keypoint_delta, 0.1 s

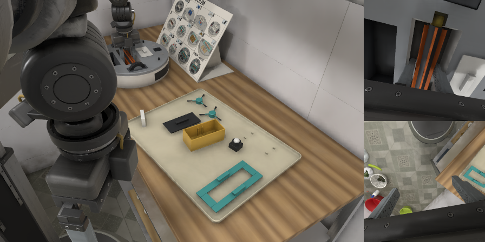R -96 332 220, 0 100 0, 16 0 99, 110. L -233 612 1147, 1 100 0, 90 -1 44, 37. Base. Camera 668, 0 64 76, 100 0 0

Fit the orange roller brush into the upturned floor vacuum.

R500500500 L500500501512501505487500492 B500500500
